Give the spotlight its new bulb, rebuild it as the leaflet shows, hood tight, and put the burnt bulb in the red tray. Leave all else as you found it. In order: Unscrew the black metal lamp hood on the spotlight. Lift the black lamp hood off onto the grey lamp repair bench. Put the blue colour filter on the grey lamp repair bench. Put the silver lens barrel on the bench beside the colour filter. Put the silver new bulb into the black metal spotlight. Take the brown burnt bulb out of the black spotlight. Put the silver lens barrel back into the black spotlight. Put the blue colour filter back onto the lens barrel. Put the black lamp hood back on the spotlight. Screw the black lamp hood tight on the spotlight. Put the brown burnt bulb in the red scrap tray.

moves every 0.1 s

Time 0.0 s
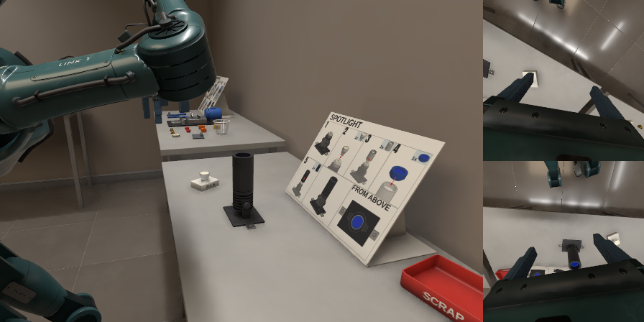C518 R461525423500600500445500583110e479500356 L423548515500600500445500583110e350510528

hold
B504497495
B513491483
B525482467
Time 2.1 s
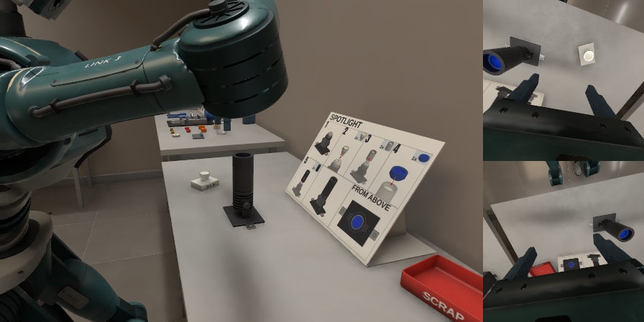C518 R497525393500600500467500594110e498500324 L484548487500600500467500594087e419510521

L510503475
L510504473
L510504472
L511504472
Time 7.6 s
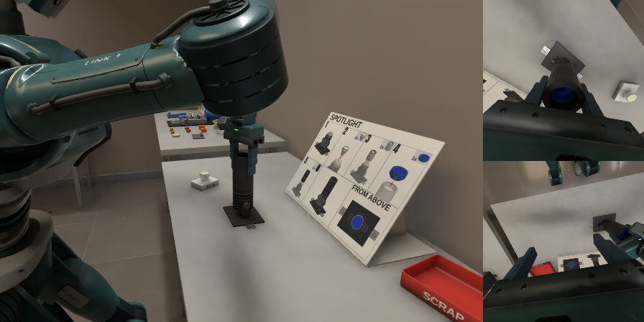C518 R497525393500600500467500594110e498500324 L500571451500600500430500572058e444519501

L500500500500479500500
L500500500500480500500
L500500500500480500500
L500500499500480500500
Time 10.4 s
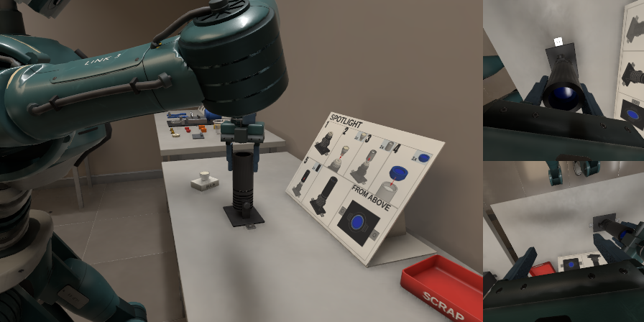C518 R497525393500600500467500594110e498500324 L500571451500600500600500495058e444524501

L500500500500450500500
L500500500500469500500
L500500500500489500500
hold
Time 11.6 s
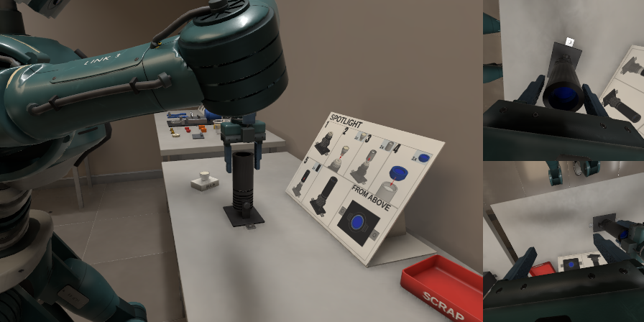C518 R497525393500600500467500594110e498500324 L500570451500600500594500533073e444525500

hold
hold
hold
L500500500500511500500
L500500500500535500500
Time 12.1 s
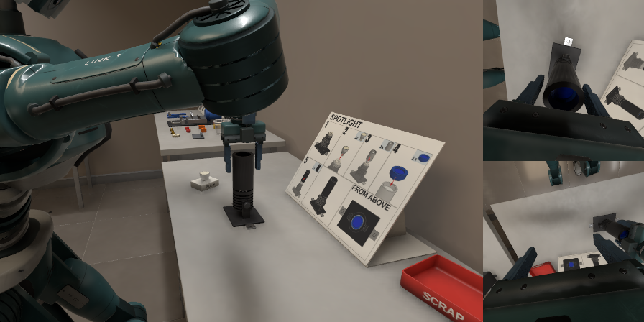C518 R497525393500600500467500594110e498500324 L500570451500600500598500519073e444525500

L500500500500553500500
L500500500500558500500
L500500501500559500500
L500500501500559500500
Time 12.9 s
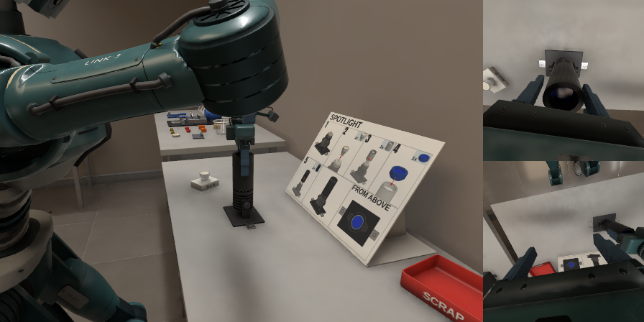C518 R497525393500600500467500594110e498500324 L500570451500600500499500400073e444522501

L500500500500559500500
L500500500500559500500
L499500500500559500500
L500500500499559500500
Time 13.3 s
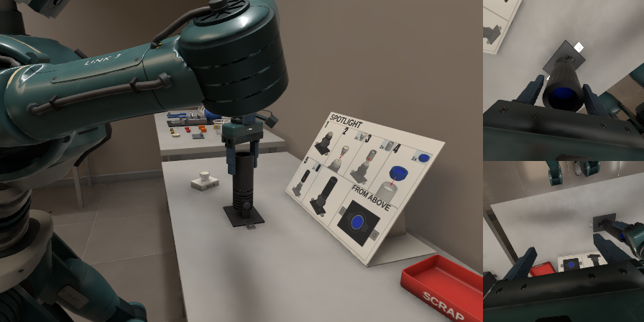C518 R497525393500600500467500594110e498500324 L500571451500600500421500438073e444521501

L500500500499548500500
L500500500500525500500
hold
hold
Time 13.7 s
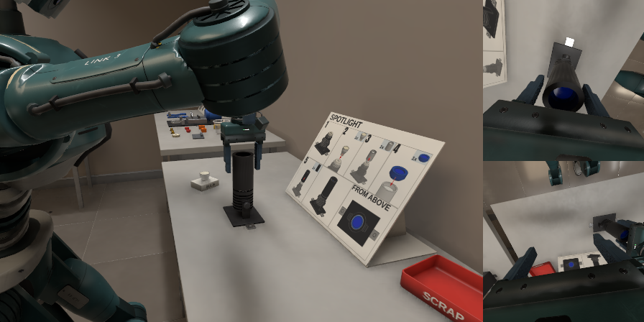C518 R497525393500600500467500594110e498500324 L500571451500600500405500467073e444521501

hold
hold
L500500499500500500493
hold
hold
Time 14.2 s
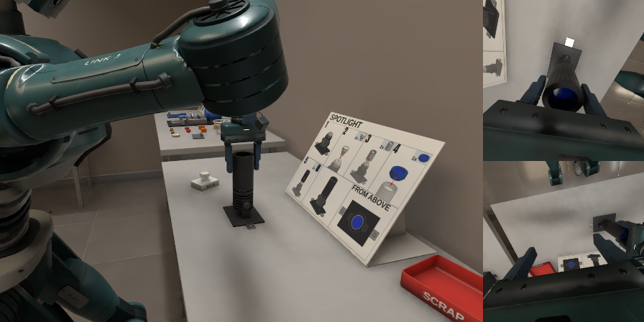C518 R497525393500600500467500594110e498500324 L500570451500600500405500467066e444521501

L500500500500500500493
hold
L500500500500500500493
hold
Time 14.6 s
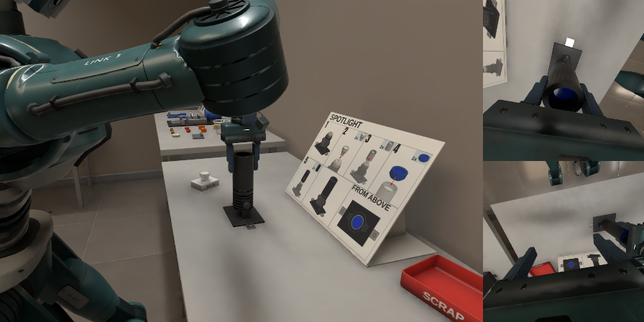C518 R497525393500600500467500594110e498500324 L500571451500600500405500467058e444521501

L500500500500500500493
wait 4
L500500500500489500500
L500500500500467500500
L500499500500451500500
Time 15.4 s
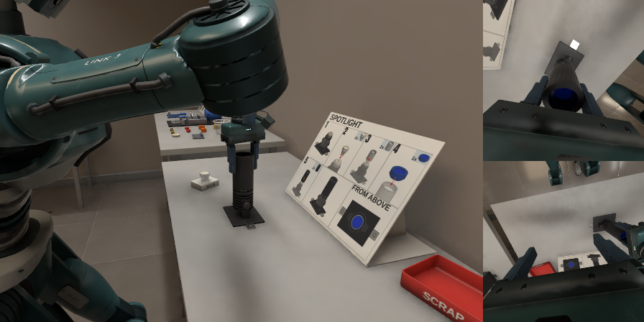C518 R497525393500600500467500594110e498500324 L500570451500600500421500439058e444521501

L500499500500446500500
L500499500500445500500
L500499500500445500500
L500499500500445500500
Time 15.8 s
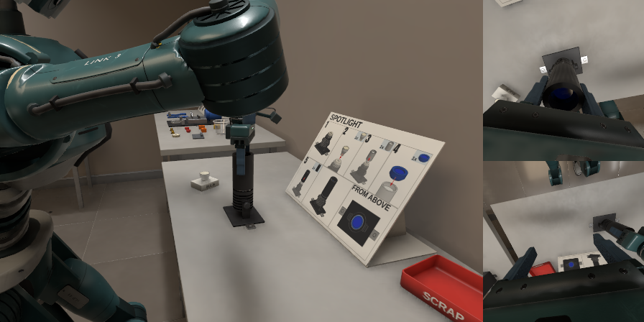C518 R497525393500600500467500594110e498500324 L500570451500600500492500400058e444522501

L500499500500445500500
L500499500500445500500
L500499500500445500500
L500499500500445500500
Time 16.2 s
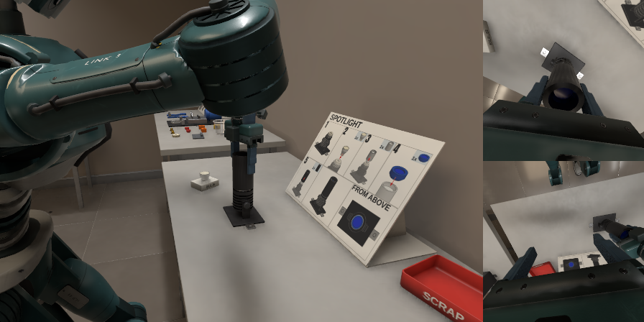C518 R497525393500600500467500594110e498500324 L500570451500600500569500427058e444523501

L500499500500444500500
L500499500500444500500
L500499500500445500500
L500499500500445500500
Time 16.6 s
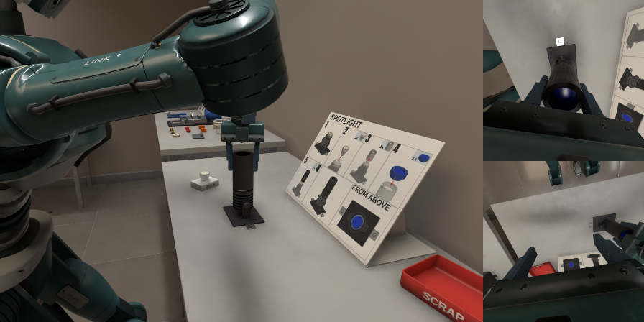C518 R497525393500600500467500594110e498500324 L500570451500600500600500503058e444525501

L500499500500455500500
L500499500500477500500
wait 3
L500498500
hold
hold
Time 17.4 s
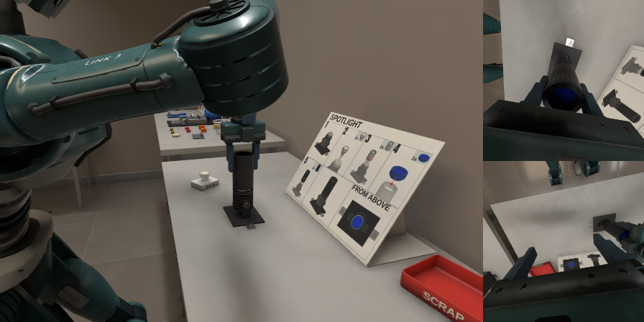C518 R497525393500600500467500594110e498500324 L500570451500600500594500533058e444526500

hold
hold
L500497500
hold
L500500500
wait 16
L500500500500500500515
hold
hold
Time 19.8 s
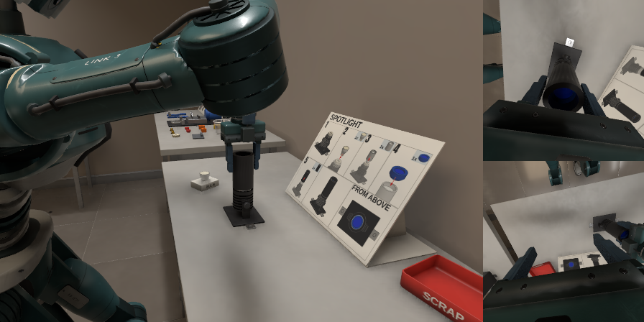C518 R497525393500600500467500594110e498500324 L500570451500600500594500533067e444526500

hold
hold
hold
L500500500500507500500
L500500500500530500500
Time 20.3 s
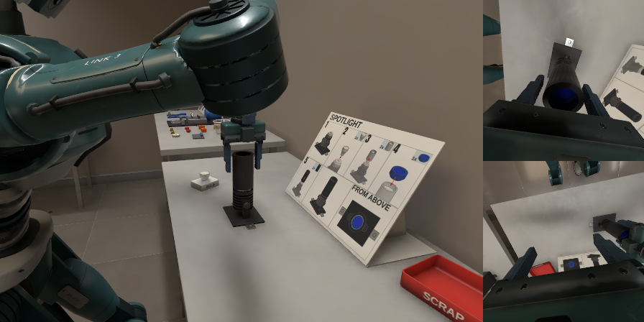C518 R497525393500600500467500594110e498500324 L500570451500600500596500529073e444526500

L500500500500550500500
L500500499500558500500
L500499499500559500500
L500500500500559500500
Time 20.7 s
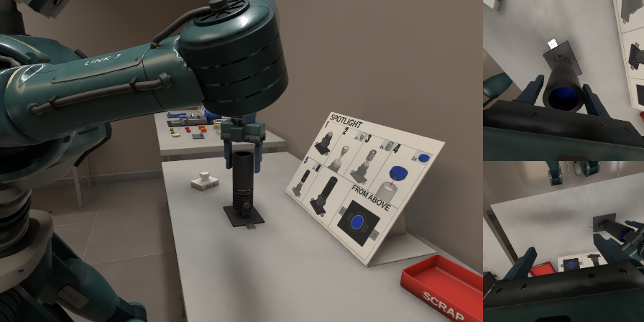C518 R497525393500600500467500594110e498500324 L500570451500600500586500450073e444524501

L500500501500559500500
L500500500500559500500
L500500500500559500500
L501500500500559500500
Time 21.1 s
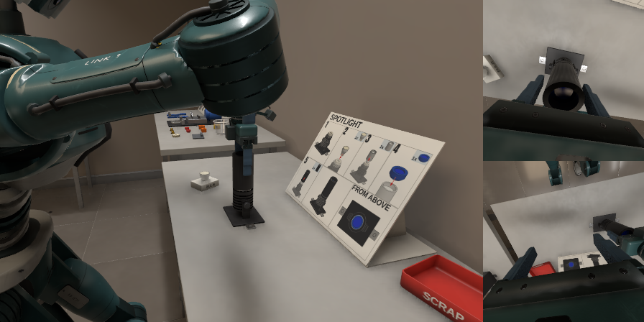C518 R497525393500600500467500594110e498500324 L500570451500600500515500401073e444523501

L501500500500559500500
L500500500500559500500
L499500500500559500500
L499499500500559500500
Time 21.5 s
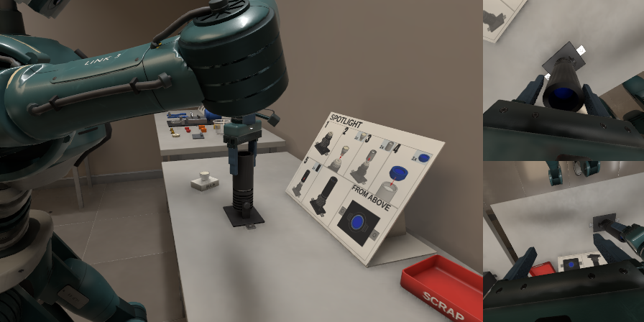C518 R497525393500600500467500594110e498500324 L500570451500600500432500427073e444522501

L500499500500552500500
L500500500500530500500
hold
hold
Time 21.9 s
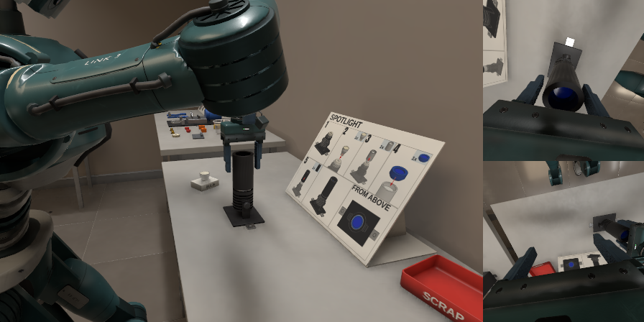C518 R497525393500600500467500594110e498500324 L500570451500600500405500467073e444521501

L501500500
hold
hold
L500500500500500500493
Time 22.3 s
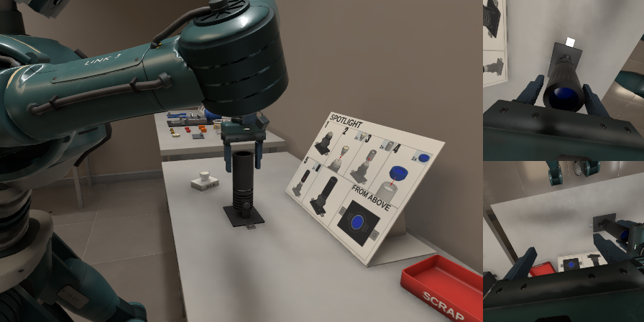C518 R497525393500600500467500594110e498500324 L500570451500600500406500467073e444521501

hold
L500500500500500500493
L500500500500500500493
L500500500500500500493
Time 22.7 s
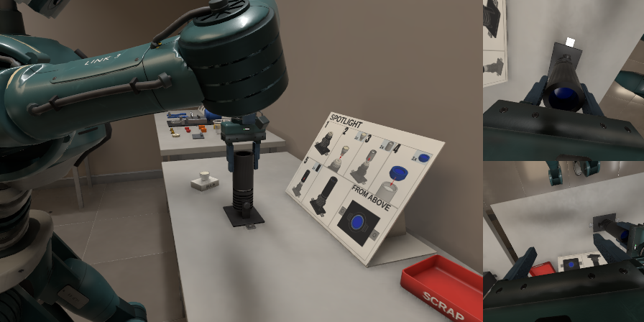C518 R497525393500600500467500594110e498500324 L500570451500600500406500467059e444521501

L500500500500500500493
hold
L500500500500500500493
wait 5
L500500500500493500500
L500500500500472500500
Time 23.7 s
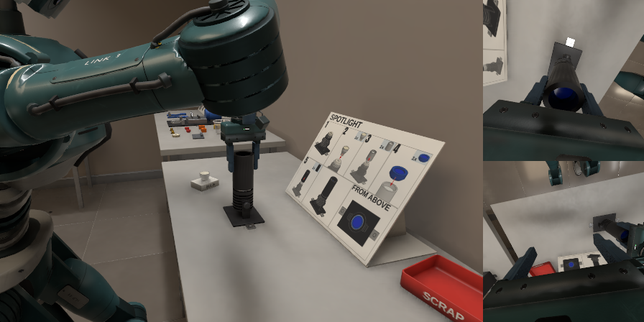C518 R497525393500600500467500594110e498500324 L500570451500600500407500463058e444521501

L500500500500454500500
L500500500500446500500
L500500500500445500500
L500500500500445500500
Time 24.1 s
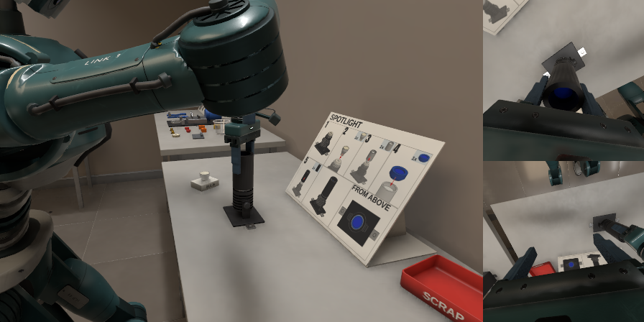C518 R497525393500600500467500594110e498500324 L500570451500600500458500409058e444522501

L500500500500445500500
L500500500500445500500
L500500500500445500500
L500500500500444500500
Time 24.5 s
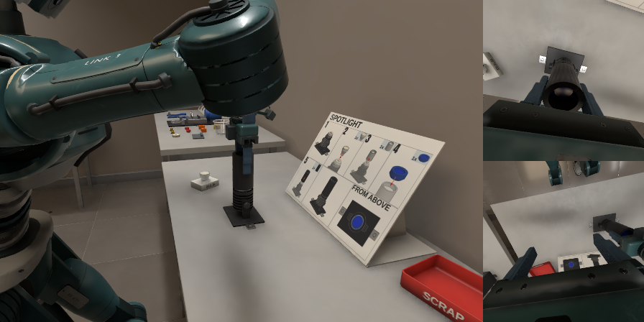C518 R497525393500600500467500594110e498500324 L500570451500600500539500408058e444523501

L500500500500444500500
L500500500500445500500
L500500500500445500500
L500500500500445500500
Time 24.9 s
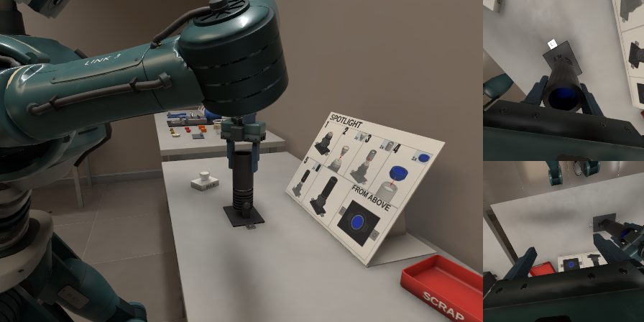C518 R497525393500600500467500594110e498500324 L500570451500600500595500468058e444525500

L500500500500445500500
L500500500500452500500
L500500500500472500500
hold
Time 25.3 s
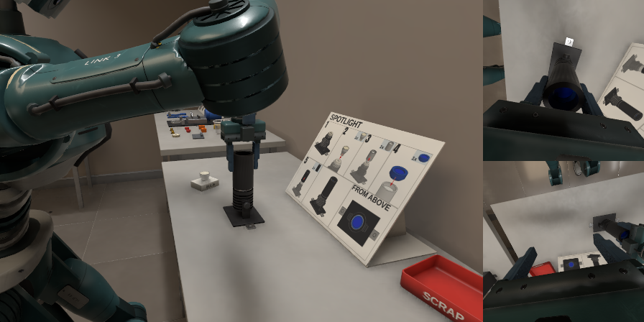C518 R497525393500600500467500594110e498500324 L500570451500600500595500532058e444526500

hold
L500499500
L500498500
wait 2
L500500500500500500515
hold
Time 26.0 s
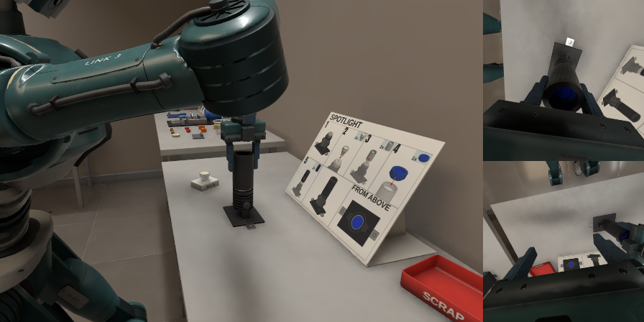C518 R497525393500600500467500594110e498500324 L500570451500600500594500533058e444526500

hold
hold
hold
hold
L500500500500506500500
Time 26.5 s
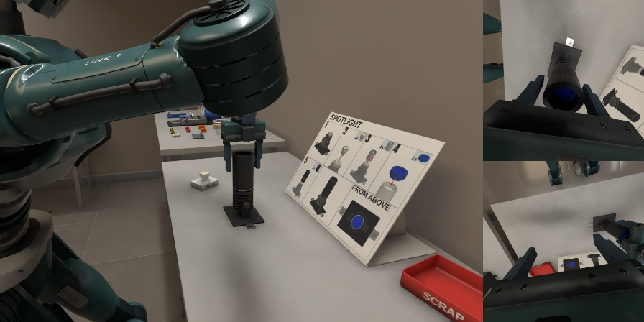C518 R497525393500600500467500594110e498500324 L500570451500600500594500533073e444526500

L500500500500527500500
L500500500500548500500
L500500500500558500500
L500500500500559500500
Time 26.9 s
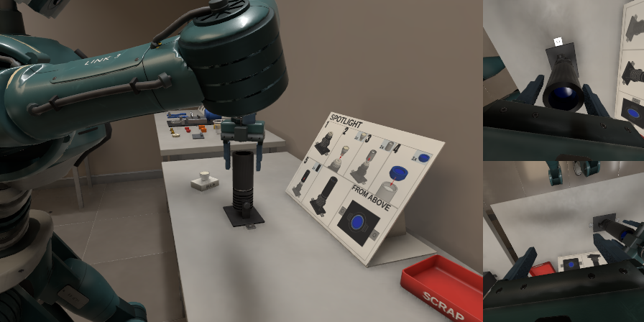C518 R497525393500600500467500594110e498500324 L500570451500600500596500472073e444525500

L500500500500559500500
L500500500500559500500
L500500500500559500500
L500500501500559500500
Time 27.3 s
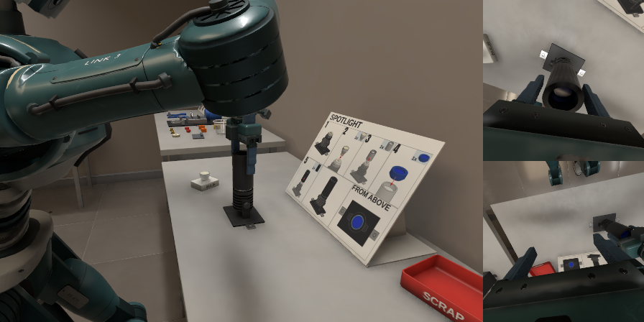C518 R497525393500600500467500594110e498500324 L500570451499600500539500408073e444524501

L500500501500559500500
L500500500500559500500
L500500499500560500500
L500500500500560500500
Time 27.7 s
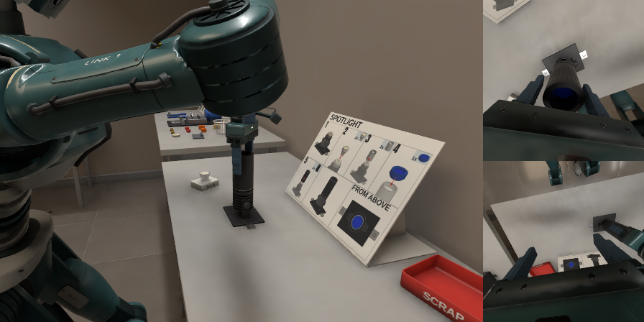C518 R497525393500600500467500594110e498500324 L500570451500600501452500412073e444522501

L500500500500559500500
L500500500499553500500
L500500500499532500500
hold
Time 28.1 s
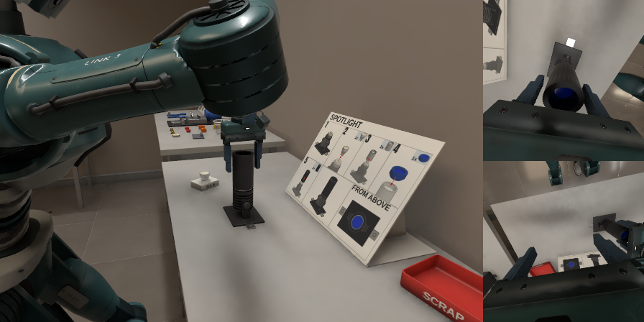C518 R497525393500600500467500594110e498500324 L500570451500600500406500466073e444521501

hold
hold
hold
L500500500500500500493
hold
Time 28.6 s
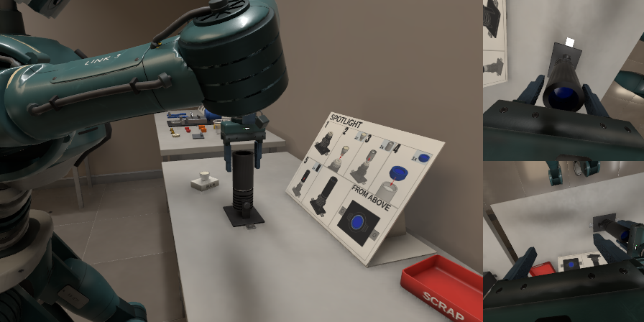C518 R497525393500600500467500594110e498500324 L500570451500600500406500467067e444521501

hold
L500500500500500500493
hold
L500500500500500500493
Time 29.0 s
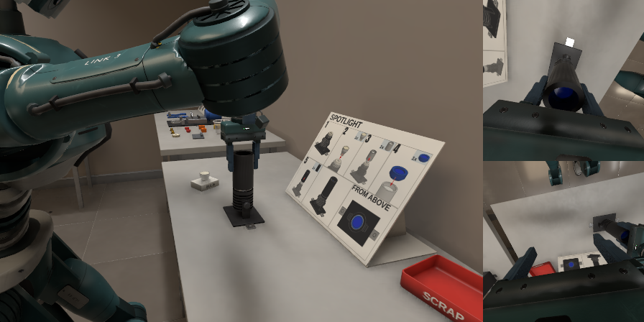C518 R497525393500600500467500594110e498500324 L500570451500600500406500467058e444521501

hold
L500500500500500500493
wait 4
L500500500500495500500
L500499500500474500500
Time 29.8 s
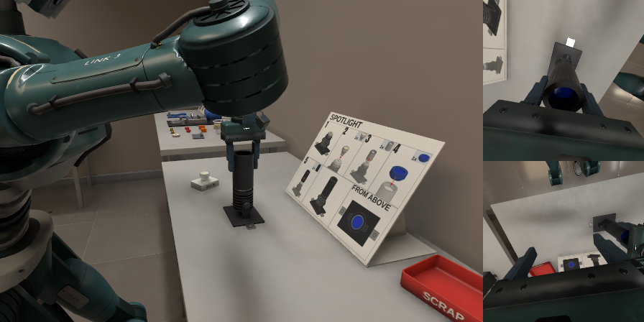C518 R497525393500600500467500594110e498500324 L500570451500600500409500460058e444521501

L500499500500454500500
L500499500500447500500
L500499500500445500500
L500499500500445500500
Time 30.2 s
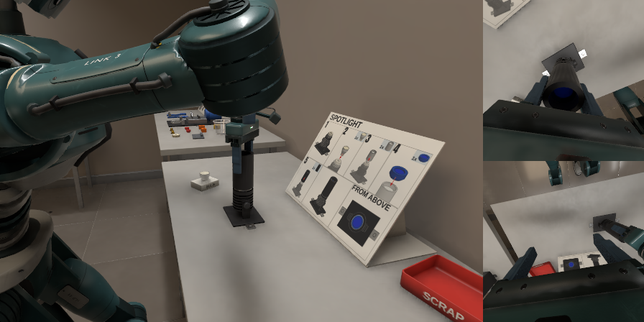C518 R497525393500600500467500594110e498500324 L500570451500600500466500406058e444522501

L500499500500445500500
L500499500500445500500
L500499500500444500500
L500499500500444500500
